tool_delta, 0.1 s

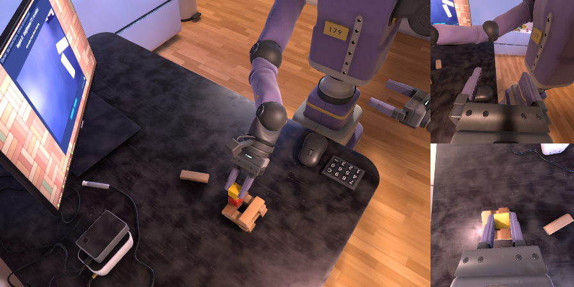R 17 614 357, -45 67 -59, -80 0 61, 24. L 347 492 516, -70 7 71, 71 1 70, 68. Camera 1459, -4 78 62, 100 5 0

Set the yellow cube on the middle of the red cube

R495499504500500500476 L500500500500500500500
